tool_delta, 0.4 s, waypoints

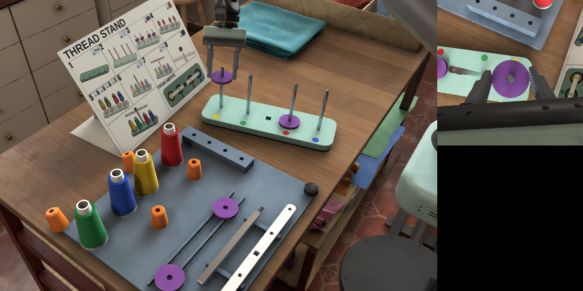R 19 624 951, -6 85 -53, -99 0 12, 56. Base. Camera 762, 1 68 73, 100 -1 0

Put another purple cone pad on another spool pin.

R462501561500500500490
